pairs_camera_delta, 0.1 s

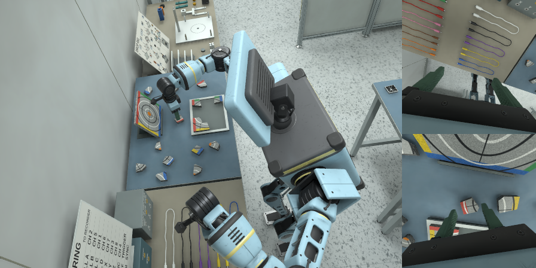R -135 -107 1639, 15 57 80, -44 -69 58, 57. L 37 308 998, 16 57 80, -19 -78 59, 110. Base. Camera 2158, -15 -57 -80

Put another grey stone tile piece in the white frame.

R: position x=+1 y=+1 z=+2 rotation rx=+0.1 ry=+0.0 rz=+0.1 | L: position x=+0 y=+0 z=+0
